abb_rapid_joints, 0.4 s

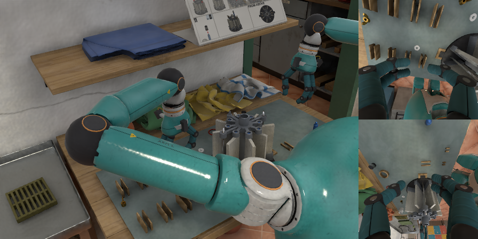R joints 102 94 -52 116 119 -90 -128, 428 -252 193, 0 26 -97, -100 0 0, 53, tips 0 -36 145, 12 35 146, -12 35 146. L joints 134 84 -92 122 -66 84 -16, 416 210 152, -4 -4 -100, 18 -98 3, 31, tips 0 26 130, 12 -22 130, -12 -22 130. Torso joints 379. Base. Camera -257 574 753, 74 -41 -53, -51 -86 -6
T_ROB_R: MoveAbsJ [102.2,94.4,-52.3,116.5,118.6,-89.8,-128.1], vmax, fine, tool0;
T_ROB_R: g_MoveTo 53.3;
T_ROB_R: Set_thumb [0.0,-35.6,145.3];
T_ROB_R: Set_index [11.5,35.1,146.5];
T_ROB_R: Set_middle [-11.5,34.6,146.4];
T_ROB_L: MoveAbsJ [134.5,84.2,-92.5,122.3,-66.4,83.7,-16.1], vmax, fine, tool0;
T_ROB_L: g_MoveTo 31.4;
T_ROB_L: Set_thumb [0.0,26.1,129.9];
T_ROB_L: Set_index [11.5,-22.5,130.1];
T_ROB_L: Set_middle [-11.5,-22.4,130.3];
Set_torso [379.3];
Set_base [0.0,0.0,0.0];

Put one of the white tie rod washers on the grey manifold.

T_ROB_R: g_MoveTo 53.6;
T_ROB_R: Set_thumb [0.0,-35.9,145.3];
T_ROB_R: Set_index [11.5,35.6,146.4];
T_ROB_R: Set_middle [-11.5,35.1,146.3];
T_ROB_L: MoveAbsJ [133.2,83.8,-93.0,124.0,-69.2,82.5,-31.9], vmax, fine, tool0;
T_ROB_L: g_MoveTo 31.7;
T_ROB_L: Set_thumb [0.0,25.0,129.3];
T_ROB_L: Set_index [11.5,-24.2,130.3];
T_ROB_L: Set_middle [-11.5,-23.3,130.9];
